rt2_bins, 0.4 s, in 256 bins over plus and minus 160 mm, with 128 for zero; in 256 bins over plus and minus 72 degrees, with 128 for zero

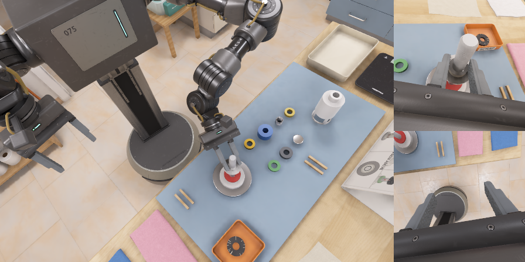R 486 -198 402, 25 7 -96, 26 -97 0, 80. L 654 108 163, 83 -14 -55, -17 -99 0, 30. Base. Camera 831 -43 840, -44 17 -88, 57 81 -12

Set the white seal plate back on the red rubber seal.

0 128 128 128 128 128 128 69 127 128 109 128 128 128 199 128 128 128
